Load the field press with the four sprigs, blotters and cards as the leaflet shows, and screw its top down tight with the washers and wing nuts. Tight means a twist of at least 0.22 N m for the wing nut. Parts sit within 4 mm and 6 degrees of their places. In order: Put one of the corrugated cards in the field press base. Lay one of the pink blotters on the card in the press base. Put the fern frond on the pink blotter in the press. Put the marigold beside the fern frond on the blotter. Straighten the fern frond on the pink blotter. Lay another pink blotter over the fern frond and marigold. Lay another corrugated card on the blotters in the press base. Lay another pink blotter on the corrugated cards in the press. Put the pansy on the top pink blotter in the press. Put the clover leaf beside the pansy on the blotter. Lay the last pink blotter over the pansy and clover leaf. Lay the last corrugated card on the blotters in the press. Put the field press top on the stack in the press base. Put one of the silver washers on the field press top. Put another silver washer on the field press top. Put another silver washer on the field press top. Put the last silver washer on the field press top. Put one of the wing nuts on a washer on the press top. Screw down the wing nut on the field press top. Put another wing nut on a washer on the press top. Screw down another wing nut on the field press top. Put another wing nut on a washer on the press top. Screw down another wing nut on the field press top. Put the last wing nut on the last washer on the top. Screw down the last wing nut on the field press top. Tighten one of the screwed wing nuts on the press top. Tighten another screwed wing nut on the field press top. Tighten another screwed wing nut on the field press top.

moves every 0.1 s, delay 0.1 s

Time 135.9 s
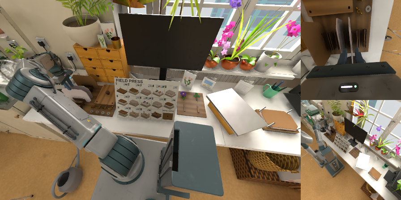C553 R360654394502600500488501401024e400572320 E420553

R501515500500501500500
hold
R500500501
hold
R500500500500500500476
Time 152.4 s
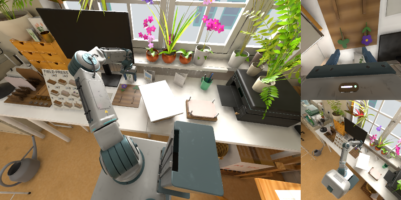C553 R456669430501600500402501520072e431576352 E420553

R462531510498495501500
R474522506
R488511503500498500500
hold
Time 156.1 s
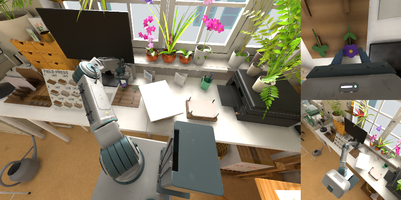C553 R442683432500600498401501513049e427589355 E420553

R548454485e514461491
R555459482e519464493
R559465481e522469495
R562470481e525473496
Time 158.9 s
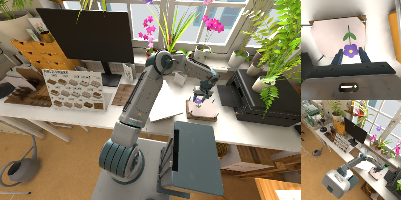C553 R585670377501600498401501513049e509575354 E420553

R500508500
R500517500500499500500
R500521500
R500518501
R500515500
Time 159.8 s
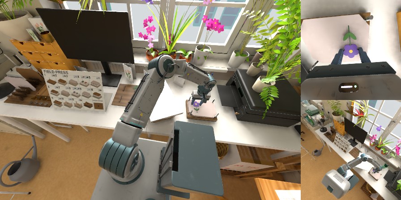C553 R585680377501600498401501512049e512580355 E420553

hold
R500499500500500500515
hold
hold
hold
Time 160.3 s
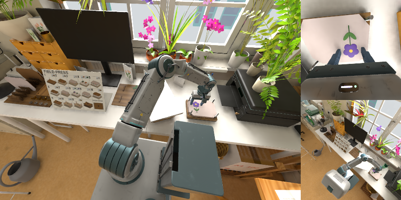C553 R585680377501600498401501512064e512580355 E420553

R500493500
R500481500
R500472500
R500470500
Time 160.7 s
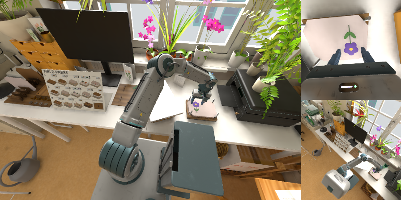C553 R585675377501600498401501512064e511578355 E420553

R500477500
R500488500
hold
hold
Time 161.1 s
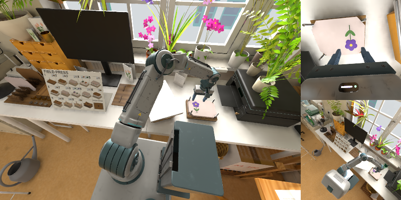C553 R585668377501600498401501512064e510573353 E420553

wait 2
R494489503e491495502
R485479508500500500516
R466477519
R450484529
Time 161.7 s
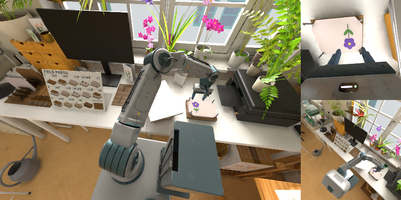C553 R583664379501600498401501512076e506571353 E420553

R441487535
R440489535e455490505
R440493533e455494505
R438496534e456497504
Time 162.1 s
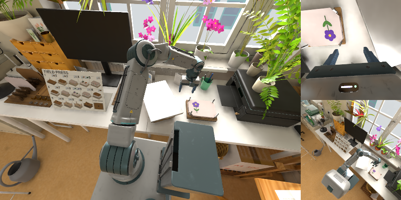C553 R560658391501600498401501512080e489565355 E420553

R436499534e459499503
R437500534e461502502
R439500535
R440500537
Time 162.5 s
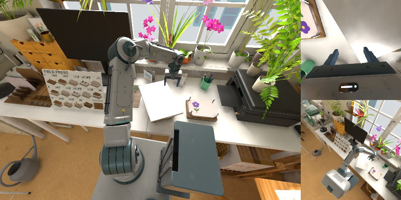C553 R534657405501600498401501512080e471564356 E420553

R439500537500501501500
R437500536e469512502
R436502534e469515503
R435506532
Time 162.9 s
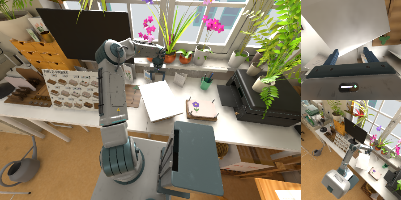C553 R506657422500600498401501513080e455570358 E420553

R436517522
R438528510
R443537499
R451540493e468516495
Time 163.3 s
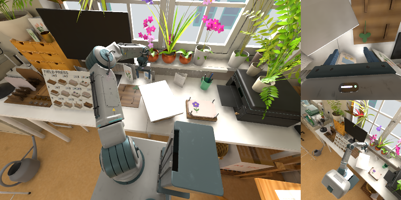C553 R482663430500600498401501513080e446575358 E420553

R469538493
R486531495
R497518498
hold
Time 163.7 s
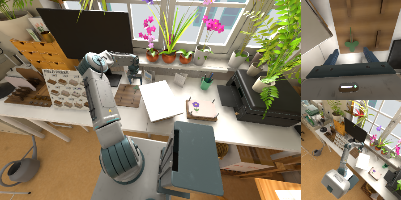C553 R468679427500600498401501513080e437581357 E420553

hold
hold
hold
hold
R498509497
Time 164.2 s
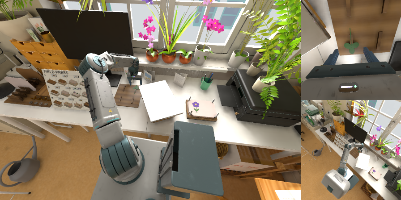C553 R468680427500600498401500513080e437582357 E420553

R497519495
R497523496
R498520499
R499512500
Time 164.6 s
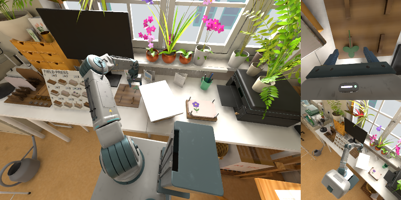C553 R467686426500600498401500513080e437584358 E420553

R500504500
hold
R500500500500500500473
R500500500
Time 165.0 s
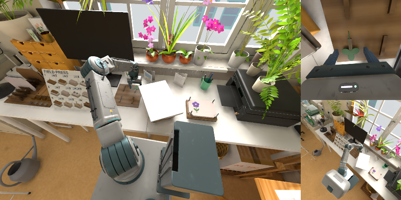C553 R467689426500600498401500513080e437586359 E420553

hold
R500499500500500500494
hold
R500500500
hold
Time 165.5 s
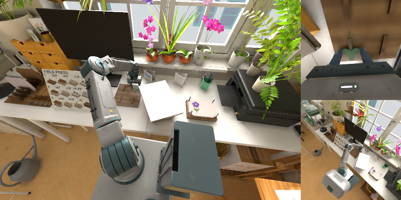C553 R467689426500600498401500513057e437586359 E420553

hold
R500487500
R501471500
R500452500
R501441500e497470485
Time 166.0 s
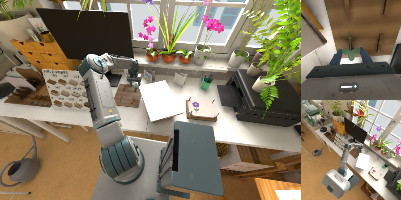C553 R467679426500600498401500513057e437579356 E420553

R509436496
R522441490
R539458480
R553477472
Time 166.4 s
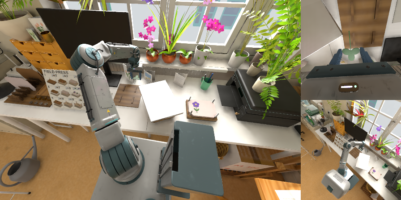C553 R473657424500600498401500513057e438569351 E420553

R559491468e521481496
R561497468
R561500471
R562501474500500499500
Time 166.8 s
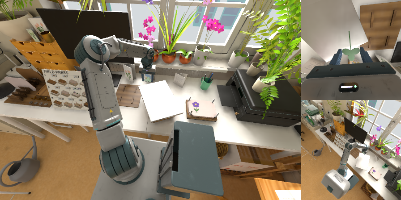C553 R501653409500600498401500513057e450558349 E420553

R564501475
R564502476e535500506
R565502475e537504507
R565503476e540505507
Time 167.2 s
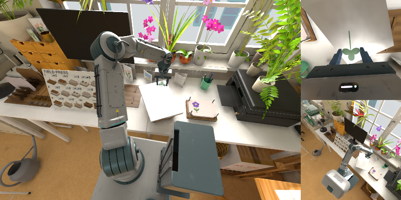C553 R524654401500600498401501513057e461557351 E420553

R566504477e544507506
R566506478e546510506
R565506478e546513504
R564505477e546514502
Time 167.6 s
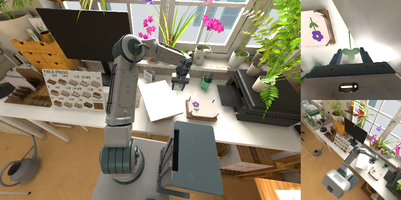C553 R551656391500600498401500513057e479560354 E420553

R563506476e547516500
R563507477e549517497
R564511477e551522495
R564513477e554527493
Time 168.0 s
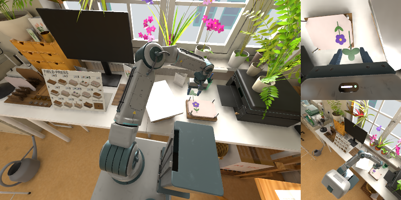C553 R577659382500600498401500513057e499567354 E420553

R563515478e552529489
R558516480e550531487
R541519486
R523519492
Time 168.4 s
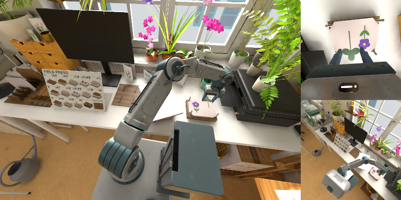C553 R602665373500600498401500513057e521579350 E420553

R508512497
R502505499
hold
hold
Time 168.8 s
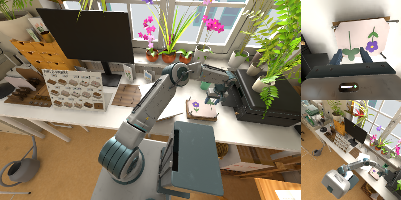C553 R606670371501600498401501513057e527584348 E420553

hold
R500507500
R499516500
R500520500
R500518499
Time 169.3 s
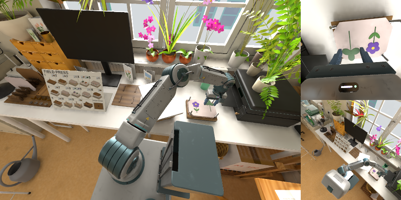C553 R606674372501600498401501513057e527586348 E420553

R501515499
R500513499
R500508500
hold
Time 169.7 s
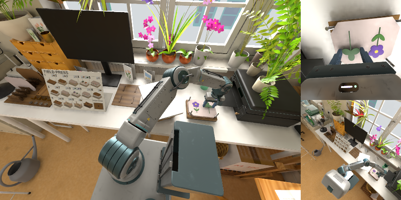C553 R606680371501600498401501513057e528589349 E420553

hold
hold
R500499500500499500515
hold
R500500500500500500500
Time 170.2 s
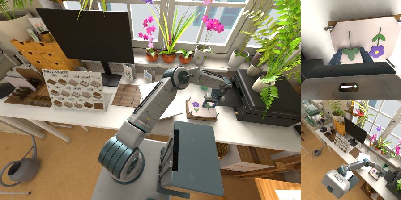C553 R606680371501600498401501512072e528590349 E420553

hold
R500493499
R500480499
R500471500
R499470500
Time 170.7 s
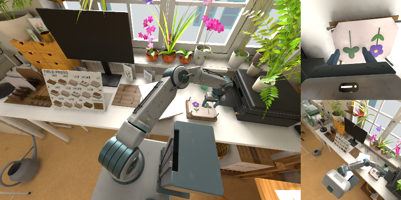C553 R606677371501600498401501512072e528587348 E420553

R500478500
R500488500
hold
hold
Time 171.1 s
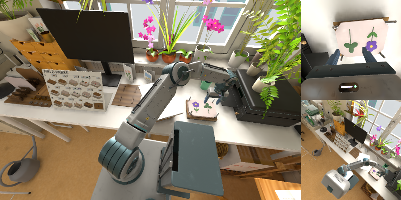C553 R606668371501600498401501512072e527583347 E420553

hold
hold
R493490499500498500500e491492503
R482480499500496500460
R461479499500491500460
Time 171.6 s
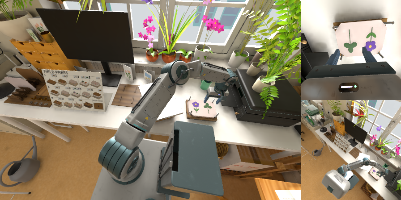C553 R603664371501600498400501510064e523579348 E420553

R443486497500486500460
R432490497500483500500e446456503
R429491496499483500500e445459498
R428492496499483501500e447461492
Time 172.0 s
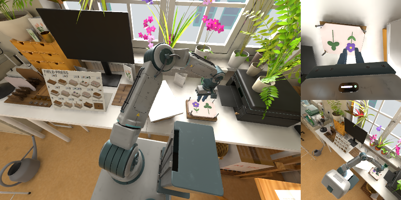C553 R582659370501600499400501491024e508565349 E420553

R428491496499483501500e450463486
R428490497499482500500e451465482
R428490497499482500500e453467478
R429492495500483501500e457470475
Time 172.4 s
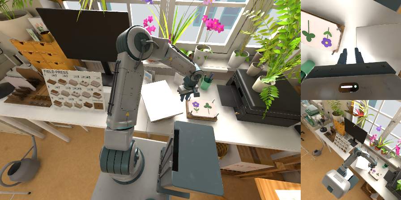C553 R552655368502600499406501467024e487549344 E420553

R429494493500483501500
R429494494499483500500
R428492495499482500500
R428493495499483500500
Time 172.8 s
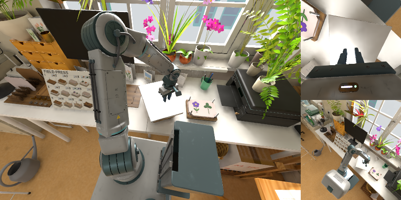C553 R523652366502600499417501445024e470537332 E420553

R428494495500483501500
R428493495500483501500e474485466
R428492495500483501500
R427492496499483500500
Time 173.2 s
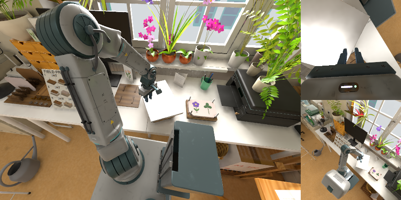C553 R494649364502600499433501426024e458529317 E420553

R427491497499483500500
R427491497500483500500
R427491496500483501500
R427492495500483501500
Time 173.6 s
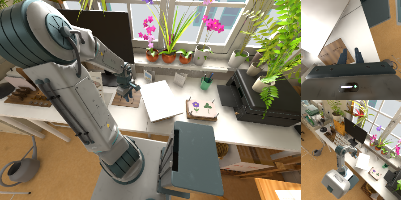C553 R464646363503600500453501412024e451526304 E420553

R428492495500482501500
R430492495500483500500e481502488
R436491496500484500500e480504491
R449494497499487501500e484505494
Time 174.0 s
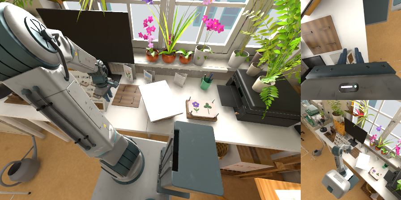C553 R434643361503600500476501403024e444526298 E420553

R465496498499491501500e489504498
R482498499
hold
hold
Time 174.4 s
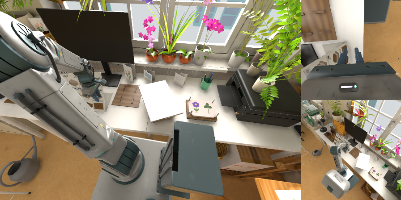C553 R422641360503600500487500401024e439527296 E420553

hold
hold
hold
B504500500
B511500500
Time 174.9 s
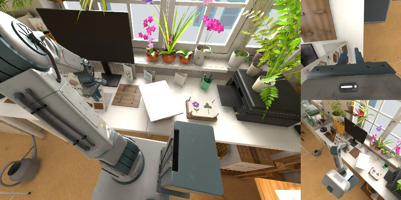C553 R422641360502600500487500401024e439527296 E420553

B520500500
B528500500
B536500500
B543500500
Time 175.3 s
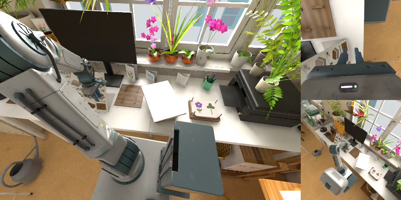C553 R422641360502600500487500401024e439527296 E420553

B550500500
B556500500
B561500500
B565500500
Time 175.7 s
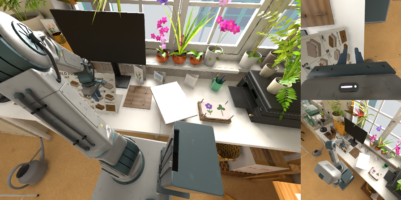C553 R422641360502600500487500401024e439527296 E420553

B569500500
B572500499
B574500499
B575500499
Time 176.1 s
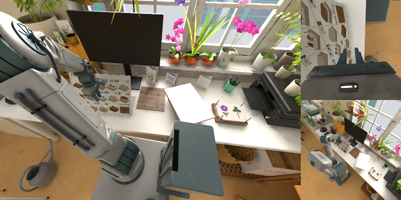C553 R422641360502600500487500401024e439527296 E420553

B575500500
B574500500
B571500500
B568500499
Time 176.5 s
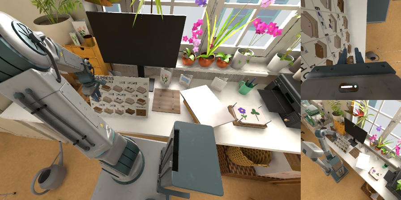C553 R422641360502600500487500401024e439527296 E420553

B565500499
R500500500 B560500499
B555500500
B548500500
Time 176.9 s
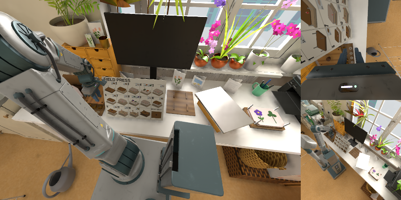C553 R422641360502600500487500401024e439527296 E420553

B542500500
B534500500
B526500500
B518500500
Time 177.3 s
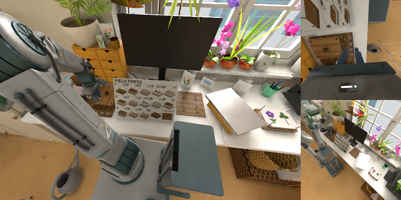C553 R422641360502600500487500401024e439527296 E420553

B510500500
hold
hold
hold
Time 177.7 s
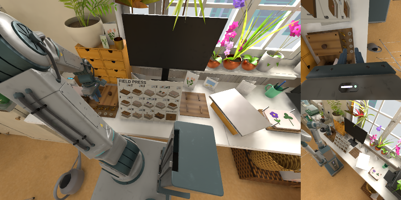C553 R422641360502600500487500401024e439527296 E420553

hold
hold
hold
R490501508
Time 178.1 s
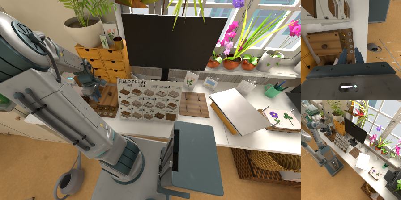C553 R422641360502600500487500401024e439527296 E420553

R477503517
R462505527
R451506534
R446506538
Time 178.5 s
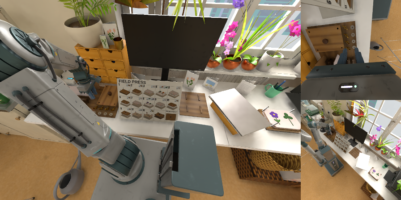C553 R411642368503600500486500401024e432531300 E420553

R445506541500499500500
R444505541
R444504540e468542528
R444505539e471546529
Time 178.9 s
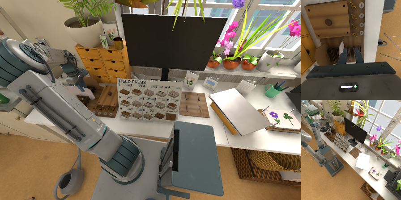C553 R388644385503600499487500401024e417545312 E420553

R447505537e477547530
R459504530e485541527
R472502521
R486500511501499501500
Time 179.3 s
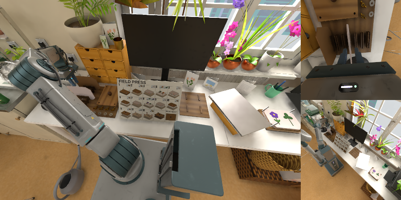C553 R369646398503600499487499401024e408564323 E420553

hold
hold
R500500500
hold
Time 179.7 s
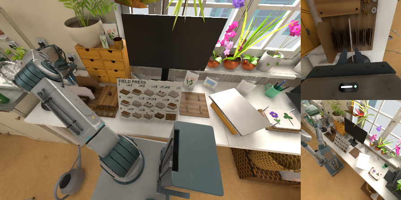C553 R366646400502600500488500401024e407568326 E420553

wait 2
R500508500
R499517499
R499523500
R499522500
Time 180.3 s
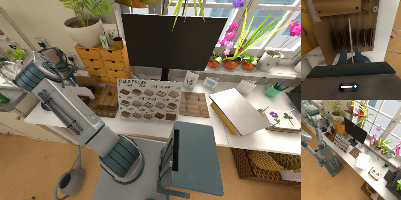C553 R366651400502600500488500401024e406569327 E420553

R500520500
R500517500
R500509500
hold
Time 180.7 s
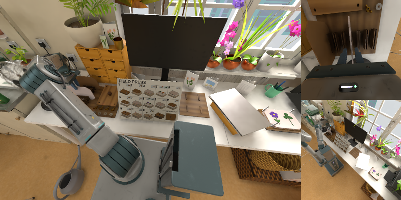C553 R366659400502600500488500401024e405573328 E420553

hold
R500500500500500500476
hold
R500500500
